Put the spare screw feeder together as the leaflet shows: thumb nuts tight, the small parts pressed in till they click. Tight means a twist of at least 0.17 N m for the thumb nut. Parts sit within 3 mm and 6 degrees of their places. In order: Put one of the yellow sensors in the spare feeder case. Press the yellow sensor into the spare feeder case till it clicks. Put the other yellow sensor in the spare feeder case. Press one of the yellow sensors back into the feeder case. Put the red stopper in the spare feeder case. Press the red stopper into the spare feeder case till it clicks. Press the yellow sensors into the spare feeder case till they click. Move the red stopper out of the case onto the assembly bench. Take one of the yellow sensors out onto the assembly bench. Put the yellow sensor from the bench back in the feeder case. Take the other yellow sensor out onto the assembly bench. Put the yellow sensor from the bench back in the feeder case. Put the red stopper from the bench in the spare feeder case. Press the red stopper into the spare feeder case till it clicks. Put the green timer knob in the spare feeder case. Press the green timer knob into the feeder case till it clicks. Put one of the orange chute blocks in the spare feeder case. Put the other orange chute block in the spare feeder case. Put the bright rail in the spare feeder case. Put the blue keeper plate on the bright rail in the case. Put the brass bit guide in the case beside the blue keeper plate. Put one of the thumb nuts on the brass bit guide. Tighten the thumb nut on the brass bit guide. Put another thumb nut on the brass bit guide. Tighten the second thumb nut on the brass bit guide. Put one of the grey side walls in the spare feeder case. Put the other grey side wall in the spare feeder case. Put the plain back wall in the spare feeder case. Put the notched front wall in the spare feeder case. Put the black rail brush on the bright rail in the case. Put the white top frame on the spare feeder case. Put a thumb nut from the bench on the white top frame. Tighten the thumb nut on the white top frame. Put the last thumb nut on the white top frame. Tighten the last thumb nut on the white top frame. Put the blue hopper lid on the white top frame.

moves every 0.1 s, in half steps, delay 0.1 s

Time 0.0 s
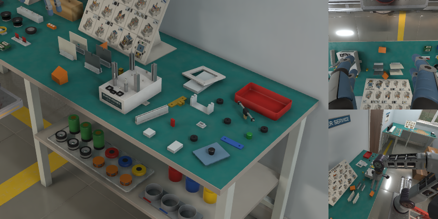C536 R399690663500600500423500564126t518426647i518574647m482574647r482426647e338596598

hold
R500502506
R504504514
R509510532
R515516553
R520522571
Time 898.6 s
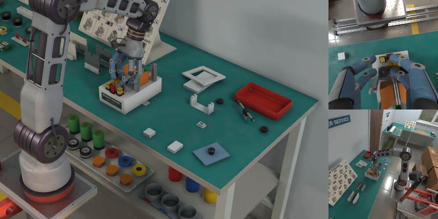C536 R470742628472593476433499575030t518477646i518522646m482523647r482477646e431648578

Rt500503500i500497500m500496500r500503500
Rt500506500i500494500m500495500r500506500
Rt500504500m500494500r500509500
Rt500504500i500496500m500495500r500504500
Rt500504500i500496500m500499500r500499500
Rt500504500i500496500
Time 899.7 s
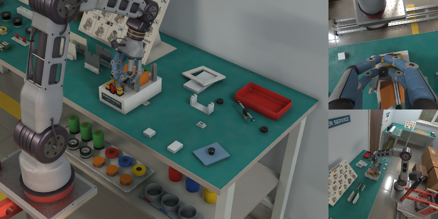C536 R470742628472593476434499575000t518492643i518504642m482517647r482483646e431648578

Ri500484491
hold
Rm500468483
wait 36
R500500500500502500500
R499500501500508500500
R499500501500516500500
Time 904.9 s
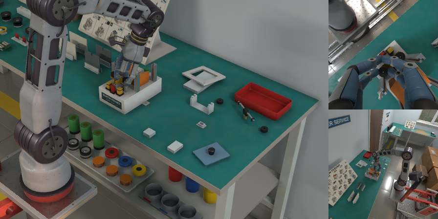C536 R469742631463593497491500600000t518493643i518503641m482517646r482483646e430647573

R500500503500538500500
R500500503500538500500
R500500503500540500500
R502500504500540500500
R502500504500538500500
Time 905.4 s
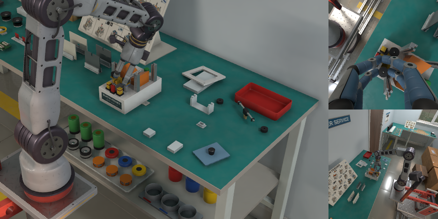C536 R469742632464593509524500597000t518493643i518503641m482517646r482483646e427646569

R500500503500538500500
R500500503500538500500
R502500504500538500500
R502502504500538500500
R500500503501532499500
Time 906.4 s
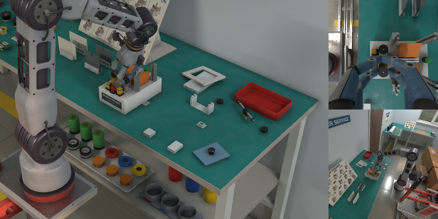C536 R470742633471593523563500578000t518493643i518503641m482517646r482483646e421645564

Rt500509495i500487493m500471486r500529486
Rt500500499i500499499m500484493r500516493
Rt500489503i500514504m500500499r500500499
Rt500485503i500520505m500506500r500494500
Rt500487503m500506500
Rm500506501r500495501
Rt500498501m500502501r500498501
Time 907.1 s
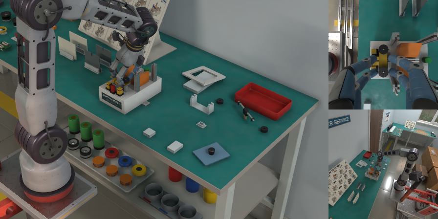C536 R470742633471593523563500578029t518477646i518522646m482523646r482477646e421645564

hold
Rm500499500
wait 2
R500500500500496500500
R499500499500490500500
R499500499500478500500
R500500497500470500500
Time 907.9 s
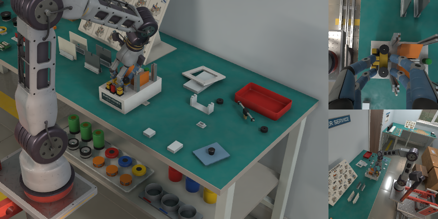C536 R470742633469593521557500582030t518477647i518523646m482523647r482476647e422645565

R500502497500464500500
R498500496500462500500
R498500496500462500500
R500500497500462500500
R500500497500460500500
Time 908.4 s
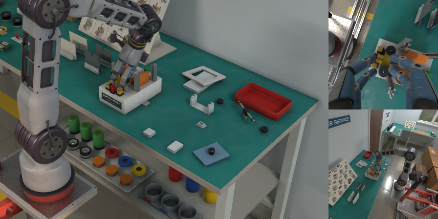C536 R469742632464593511529500596030t518477647i518523646m482523647r482476647e426646569

R500498497500460500500
R498500496499462501500
R500500497499462501500
R503500497500462500500
R501500496500460500500
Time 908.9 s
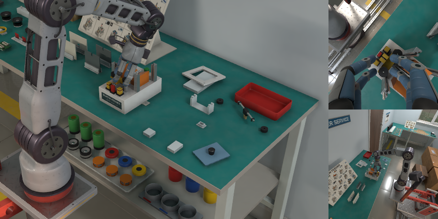C536 R469742631462593498495500600030t518477647i518523646m482523647r482476647e429647573

R500500497500462500500
R500500497500462500500
R501500499500462500500
R503500497500460500500
R503500497500462500500
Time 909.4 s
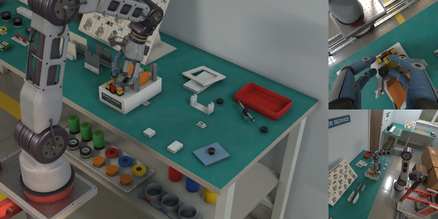C536 R470742630465593486462500593030t518477647i518523646m482523647r482476647e431647576

R501500496500462500500
R500502497500462500500
R500502497500464500500
R501502499500474500500
R501500499499482499500
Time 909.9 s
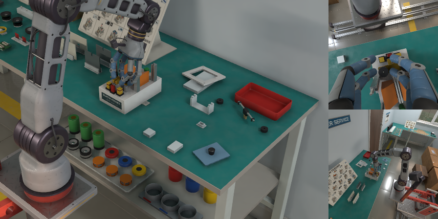C536 R470742629471593477436499577030t518477647i518523646m482523646r482476647e431648578

hold
hold
hold
Rt500504500i500497500m500497500r500505499
Rt500507500i500494500m500495500r500506499
Rt500505500i500491501r500506500
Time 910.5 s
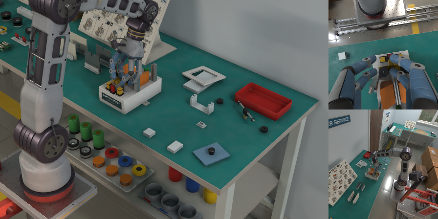C536 R470742628472593475433500575024t518480647i518521646m482521647r482480647e431648578

Rt500505500i500496500m500495500r500505500
Rt500505500i500495500m500499500r500499500
Rt500503499i500496498m500494498r500505498
Rt500508496i500486494m500484494r500516494
Rt500515492i500477488m500474488r500526488
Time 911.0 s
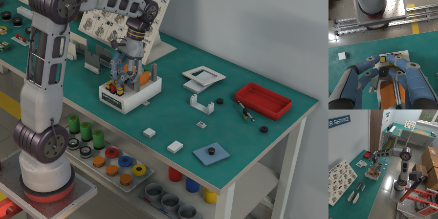C536 R470742628472593475434500575007t518488645i518511645m482519646r482482646e431648578

Rt500518491i500475486m500468484r500532484
Rt500513493i500482490r500531484
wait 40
R499500499500502500500
R499500499500508500500
R497500500500516500500
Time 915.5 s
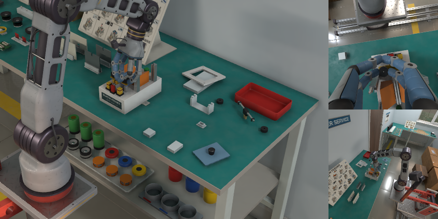C536 R470742629472593476435500576000t518493643i518503641m482518646r482483646e431648578

R497500500500526500500
R499500501501534501500
R497500503501538501500
R497500503500538500500
R497500503500538500500
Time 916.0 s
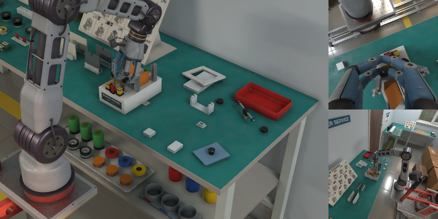C536 R470742629466593485458500591000t518493643i518503641m482518646r482483646e431647576

R499500504500538500500
R499500504500540500500
R499500504500540500500
R500500503500538500500
R500500503500538500500
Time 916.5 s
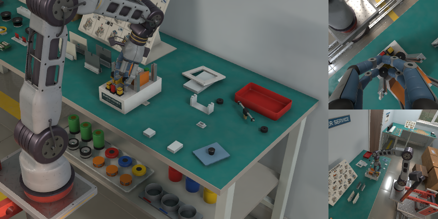C536 R469742630463593497491500600000t518493643i518503641m482517646r482483646e429647573

R500500503500538500500
R499500504500540500500
R500498503500540500500
R500498503500540500500
R500500503500538500500
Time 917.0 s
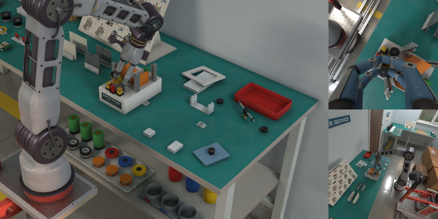C536 R469742632464593509524500597000t518493643i518503641m482518646r482483646e427646569

R500500503500538500500
R500500503500538500500
R500500503500538500500
R503500503500536500500
R501500501500532500500
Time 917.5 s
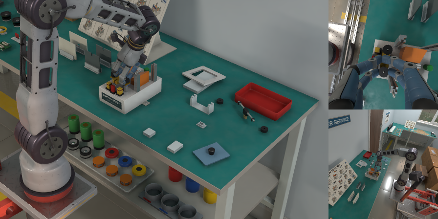C536 R470742633468593520554500584000t518493643i518503641m482517646r482483646e423645566

R501500501500524500500
R501500501500514500500
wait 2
Rt500511494i500484491m500470485r500530485
Rt500505497i500491495m500477490r500522490
Rt500494501i500507502m500493497r500507497
Rt500485503i500518505m500504500r500495500
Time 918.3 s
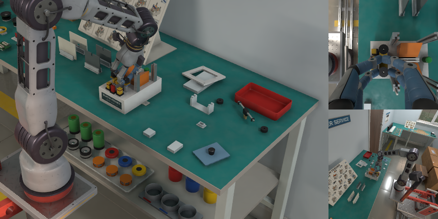C536 R470742633471593524563500577000t518492643i518503641m482518646r482483646e421645564

Ri500519505m500506501r500494501
Rr500494501
Rt500496501
Rm500501500r500499500
hold
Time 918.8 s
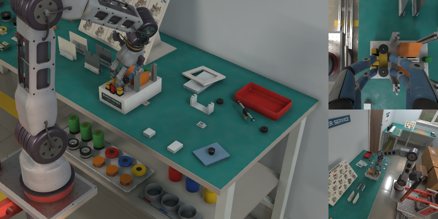C536 R470742633471593524563500577030t518477646i518523646m482523647r482477647e422645564

hold
R500500500500494500500
R500500500500488500500
R499500499500478500500
R499500499500470500500
R497500497500464500500
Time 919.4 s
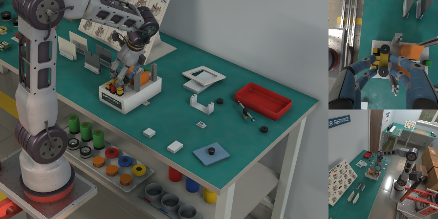C536 R470742633468593520552500585030t518477646i518523646m482523647r482477647e423645566

R497500497500462500500
R498500496500462500500
R500502497500462500500
R500500497500462500500
R500498497500462500500
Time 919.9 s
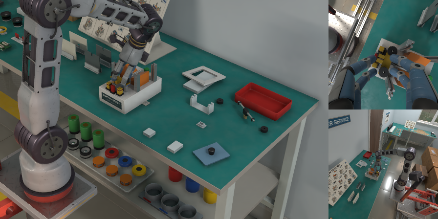C536 R469742632464593508522500598030t518477646i518523646m482523647r482477647e427646570

R500500497500460500500
R500500497500460500500
R500500497500462500500
R500500494500462500500
R501502496500462500500
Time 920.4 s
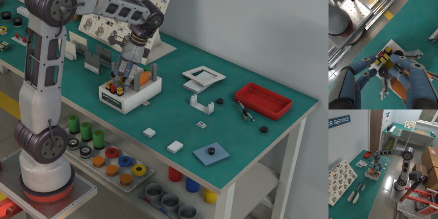C536 R469742630463593496488500599030t518477646i518523646m482523647r482477647e429647573

R501500496500462500500
R500500497499462501500
R500500497500460500500
R503500497500460500500
R501500496500462500500
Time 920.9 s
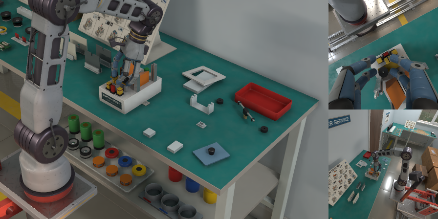C536 R470742629466593484456499590030t518477646i518523646m482523647r482477647e431647576

R501500499500464500500
R501500499500466500500
R501500499499472499500
R501500499499482499500
R501500499500492500500
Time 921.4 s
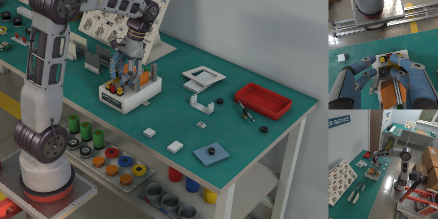C536 R470742628472593475434500575030t518477646i518523646m482523647r482477647e431648578

hold
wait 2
Rt500503500i500497500m500496500r500503500
Rt500507500i500493500m500493500r500507500
Rt500510500i500495500m500495500r500510500
Rt500505500i500495500m500495500r500505500
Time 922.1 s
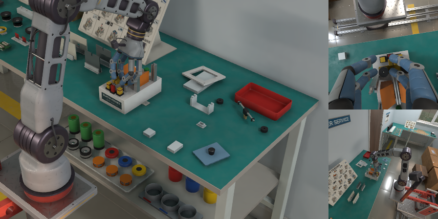C536 R470742628472593475434500575021t518482646i518519647m482520647r482481647e431648578

Rt500504500i500495500m500500499r500500499
Rt500503498i500493498m500491497r500509497
Rt500511495i500483493m500480492r500520492
Rt500517491i500475486m500470486r500530485
Rt500516491i500477486m500468483r500532483
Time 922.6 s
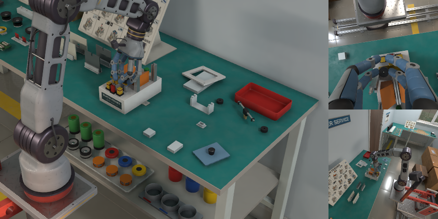C536 R470742628472593475434500575000t518492643i518506643m482518646r482483646e431648578

Rt500512494i500483490m500468484
Rr500531484
R500500500t500512494
hold
hold
Rt500511494m500469485
Ri500484491
Rm500470485r500530485
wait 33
R500500500500502500500
R499500501500508500500
R499500501500516500500
R499500501500526500500
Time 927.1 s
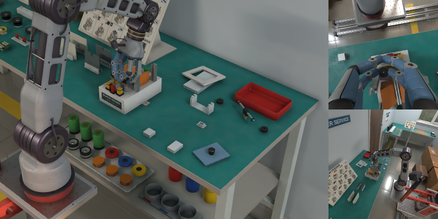C536 R470742628471593477437500578000t518494643i518504642m482518646r482484646e431648578

R497500503500534500500
R497500503500538500500
R497500503500538500500
R499500504500540500500
R499500504500540500500
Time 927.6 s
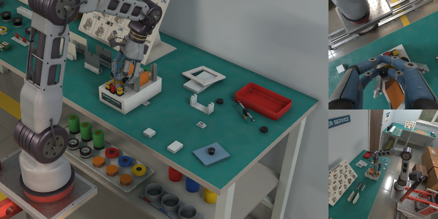C536 R469742629465593487464500593000t518494643i518504642m482518646r482483646e431647575

R499500504500540500500
R499500504500538500500
R499500504500540500500
R499500504500540500500
R500500503500540500500
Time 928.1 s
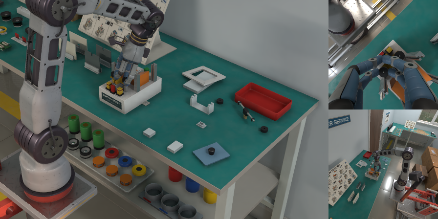C536 R469742631463593499497500600000t518494643i518504642m482518646r482483646e429647572

R500500503500540500500
R500500503500540500500
R502500504501540501500
R502500504500538500500
R502500504500538500500
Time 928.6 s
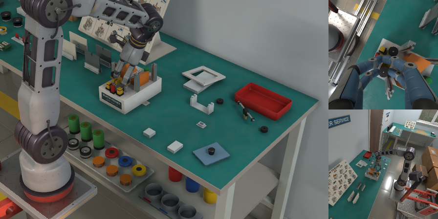C536 R469742632464593511530500595000t518494643i518504642m482518646r482483646e426646569

R502500504501540499500
R502500504501540499500
R502500504500538500500
R502500504500532500500
R501500501500522500500
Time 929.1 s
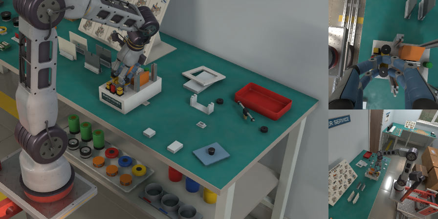C536 R470742633469593522558500581000t518494643i518504642m482518646r482483646e422645565

R500500503500514500500
hold
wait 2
Rt500505497i500492496m500478490r500522490
Rt500493502i500507502m500493497r500507497
Rt500485503i500517504m500504500r500495500
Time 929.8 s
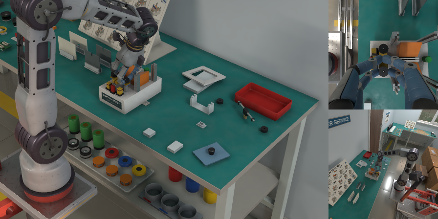C536 R470742633471593524564500577000t518492643i518505642m482518646r482483646e421645564

Rt500485504i500518505m500506501r500494501
Rt500490502r500494500
hold
Ri500502500m500501500r500499500
hold
